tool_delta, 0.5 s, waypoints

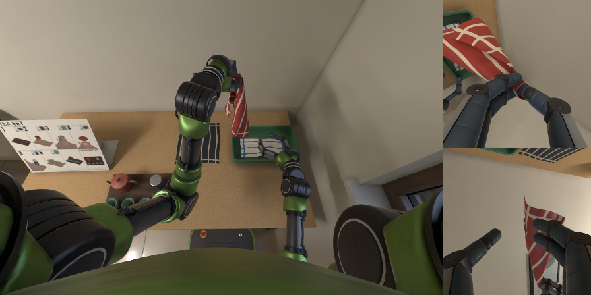R 193 634 389, -54 17 82, -83 3 -56, 44, tips 0 -31 146, 12 30 146, -12 30 147. L 46 384 469, 44 64 63, 5 -72 69, 0, tips 0 3 144, 12 -2 145, -12 -4 148. Base. Camera 1655, 0 87 48, 100 0 0

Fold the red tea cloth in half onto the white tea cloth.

R500500500500500500499t500500500i500500500m500500500 L500500500t500472480i500521487m500527484 B500500500
